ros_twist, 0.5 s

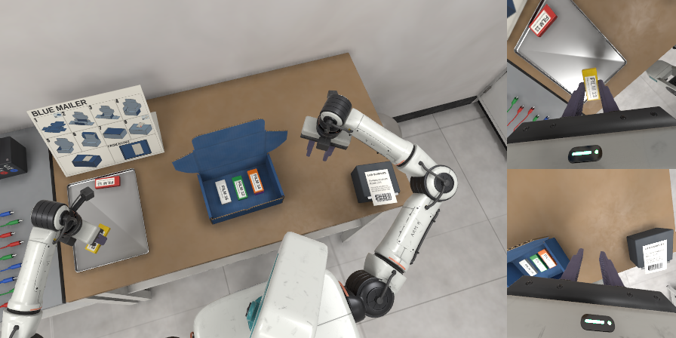R 461 -295 162, 0 0 -100, -58 -82 0, 40. L 429 401 122, 0 0 -100, -66 -75 0, 33. Base. Camera 97 40 1181, 35 -12 -93, -31 -95 1

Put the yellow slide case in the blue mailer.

right_twist: {linear: {x: 0.000, y: 0.000, z: 0.000}, angular: {x: 0.00, y: 0.00, z: 0.00}}
right_gripper: {position: 0.040}
left_twist: {linear: {x: 0.023, y: -0.202, z: 0.006}, angular: {x: 0.00, y: 0.00, z: -1.22}}
left_gripper: {position: 0.025}
cmd_vel: {linear: {x: 0.000, y: 0.000}, angular: {z: 0.000}}
